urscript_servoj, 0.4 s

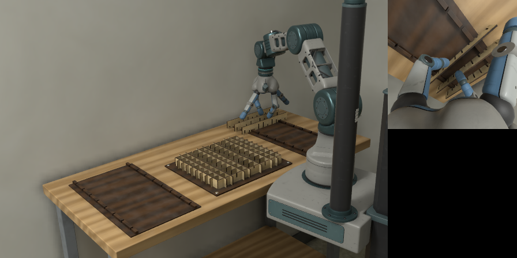R joints 66 -39 42 73 0 65 -17, 551 -368 59, 0 0 -100, 99 -17 0, 25, tips 0 -22 158, 124 0 138, 0 22 157, -124 0 138. Torso joints 582. Base. Camera -581 1227 776, 64 -67 -37, -73 -68 -4
servoj([1.1569, -0.6841, 0.7315, 1.2806, -0.0032, 1.1322, -0.3008])
rq_move(215)
set_thumb([0.000, -0.022, 0.158])
set_index([0.124, 0.000, 0.138])
set_middle([0.000, 0.022, 0.157])
set_ring([-0.124, 0.000, 0.138])
set_torso([0.582])
set_base([0.000, 0.000, 0.0000])

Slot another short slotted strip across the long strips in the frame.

servoj([1.1878, -0.7256, 0.7563, 1.2642, -0.0018, 1.1234, -0.2906])
rq_move(226)
set_thumb([0.000, -0.018, 0.158])
set_middle([0.000, 0.018, 0.157])
set_torso([0.580])
set_base([0.000, 0.000, -0.0001])
